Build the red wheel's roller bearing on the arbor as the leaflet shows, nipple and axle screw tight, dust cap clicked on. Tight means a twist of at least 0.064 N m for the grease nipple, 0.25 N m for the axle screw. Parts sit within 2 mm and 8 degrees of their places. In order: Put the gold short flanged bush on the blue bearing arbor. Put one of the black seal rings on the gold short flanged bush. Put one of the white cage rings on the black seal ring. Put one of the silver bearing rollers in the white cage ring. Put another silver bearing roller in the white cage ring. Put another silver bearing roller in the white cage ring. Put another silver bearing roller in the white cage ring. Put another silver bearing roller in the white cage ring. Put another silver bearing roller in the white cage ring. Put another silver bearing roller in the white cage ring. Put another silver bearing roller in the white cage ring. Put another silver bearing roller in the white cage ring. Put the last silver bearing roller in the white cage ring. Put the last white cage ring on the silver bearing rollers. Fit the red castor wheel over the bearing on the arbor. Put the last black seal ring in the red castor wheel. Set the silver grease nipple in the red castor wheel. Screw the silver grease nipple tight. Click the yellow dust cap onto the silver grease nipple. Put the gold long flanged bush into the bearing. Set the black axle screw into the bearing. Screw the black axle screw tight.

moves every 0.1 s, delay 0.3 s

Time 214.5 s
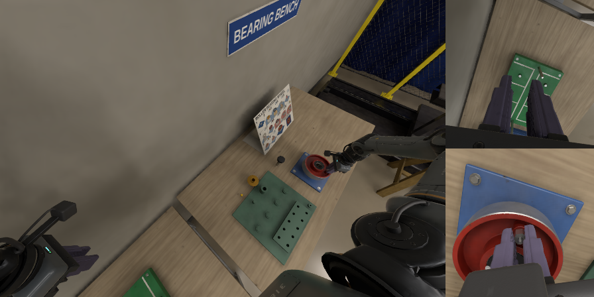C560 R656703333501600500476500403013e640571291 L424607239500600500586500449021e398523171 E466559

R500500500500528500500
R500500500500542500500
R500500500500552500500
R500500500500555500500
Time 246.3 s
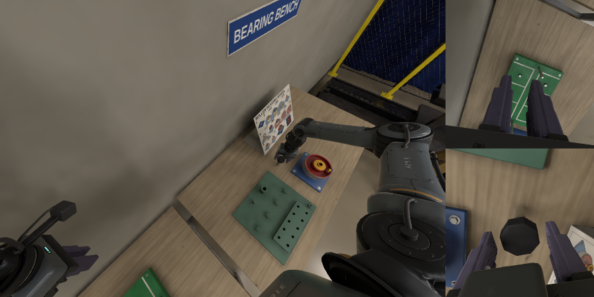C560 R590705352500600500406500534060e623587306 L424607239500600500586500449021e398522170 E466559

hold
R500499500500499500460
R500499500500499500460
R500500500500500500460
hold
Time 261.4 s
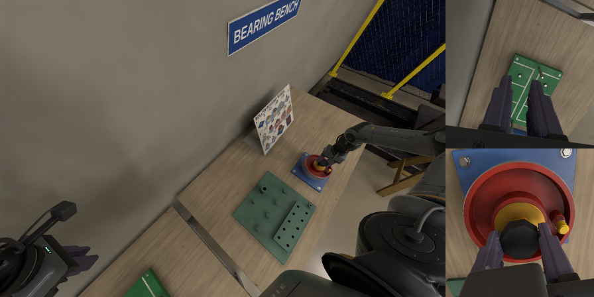C560 R645697342500600500580500440054e639572291 L424607239500600500586500449021e398522170 E466559

R499500500500475500500
R499500500500461500500
R500500500500451500500
R500500499500446500500
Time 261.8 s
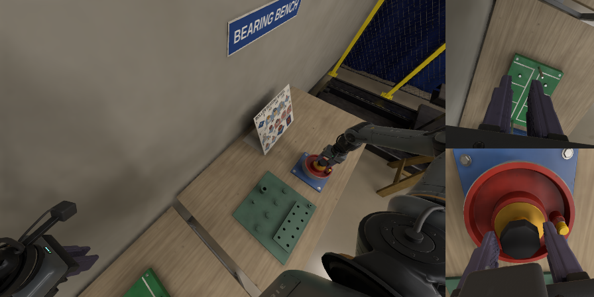C560 R645697342500600500587500450054e639572291 L424607239500600500586500449021e398522170 E466559

R500500500500445500500
R500500500500445500500
R500500500500445500500
R500500500500445500500
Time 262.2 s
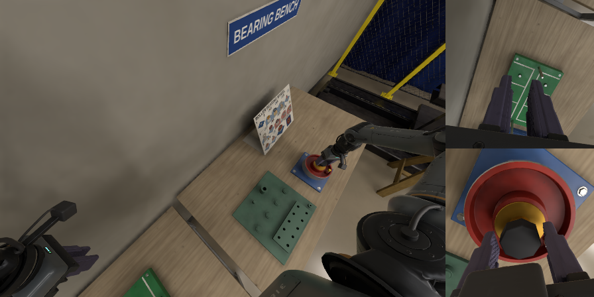C560 R645697342500600500597500522054e639572291 L424607239500600500586500449021e398522170 E466559

R500500500500445500500
R500500500500445500500
R500500500500445500500
R501500499500445500500
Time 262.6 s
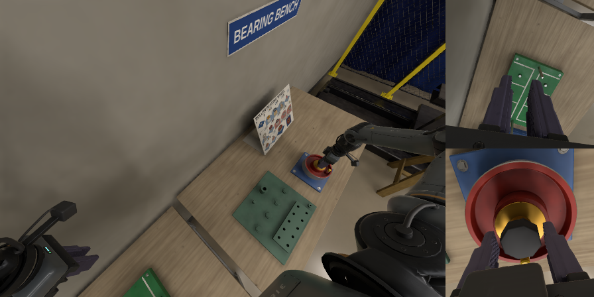C560 R645697342500600500539500592054e639571291 L424607239500600500586500449021e398522170 E466559

R500499500500445500500
R500500500500445500500
R500500500501445500500
R501500500501445500500e501502498
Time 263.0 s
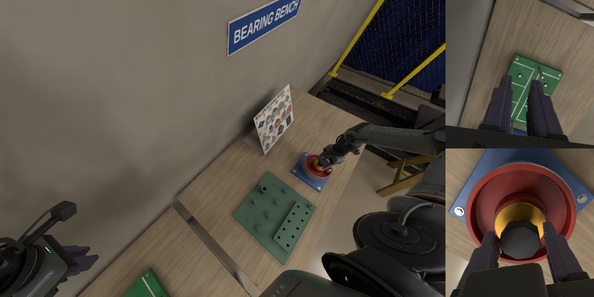C560 R645697342500600500467500594054e639571291 L424607239500600500586500449021e398522170 E466559

R501500500500445500500
R500500501500445500500
R500500500500445500500
R499500500500445500500
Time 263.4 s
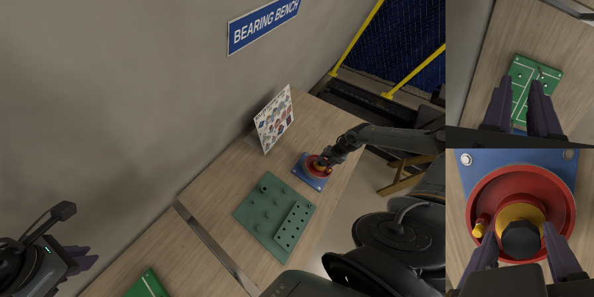C560 R646697342500600501408500538054e639571291 L424607239500600500586500449021e398523170 E466559

R500500500500445500500
R500500500500452500500
R500500500500462500500
R500500500500478500500
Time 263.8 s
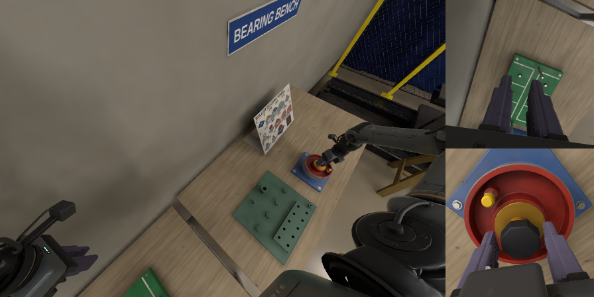C560 R645696342500600500410500457054e639570291 L424606239500600500586500449021e398522170 E466559

R500500500500492500500
hold
hold
R500500500500500500460
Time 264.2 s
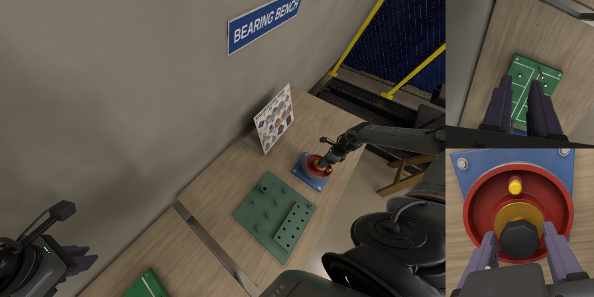C560 R645696342500600500440500420054e639570291 L424606239500600500586500449021e398522170 E466559

R500500500500500500460
R500500500500501500460
hold
R500500500500500500500
R500500500500500500490
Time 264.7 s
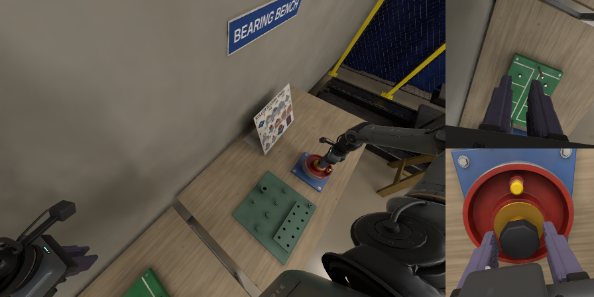C560 R645696342500600500440500420054e639570291 L424606239500600500586500449021e398522170 E466559

R500500500500505500490
R500500500500518500490
R500500500500532500500
R500500500500544500500
